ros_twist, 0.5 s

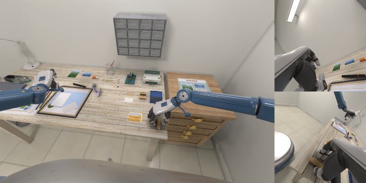R 564 -88 780, -11 -1 -99, -6 100 0, 45, tips 21 35 176, 30 98 178, 6 104 179, -18 99 172, -39 102 155. L 732 722 940, 59 30 -75, -67 -34 -66, 18, tips 24 -39 155, 24 -95 156, 9 -62 105, -14 -57 94, -30 -55 85. Camera 138 13 1496, 70 9 -70, 13 -99 0

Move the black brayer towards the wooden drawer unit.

right_twist: {linear: {x: -0.039, y: -0.002, z: 0.159}, angular: {x: 0.00, y: -0.29, z: 0.00}}
right_gripper: {position: 0.043}
right_thumb: {thumb_x: 0.000, thumb_y: 0.000, thumb_z: 0.000}
right_index: {index_x: 0.000, index_y: 0.000, index_z: 0.000}
right_middle: {middle_x: 0.001, middle_y: -0.008, middle_z: -0.002}
right_ring: {ring_x: 0.000, ring_y: 0.000, ring_z: 0.000}
right_little: {little_x: 0.000, little_y: 0.000, little_z: 0.000}
left_twist: {linear: {x: 0.000, y: 0.000, z: 0.000}, angular: {x: 0.00, y: 0.00, z: 0.00}}
left_gripper: {position: 0.018}
left_thumb: {thumb_x: 0.000, thumb_y: 0.000, thumb_z: 0.000}
left_index: {index_x: 0.000, index_y: 0.000, index_z: 0.000}
left_middle: {middle_x: 0.000, middle_y: 0.000, middle_z: 0.000}
left_ring: {ring_x: 0.000, ring_y: 0.000, ring_z: 0.000}
left_little: {little_x: 0.000, little_y: 0.000, little_z: 0.000}
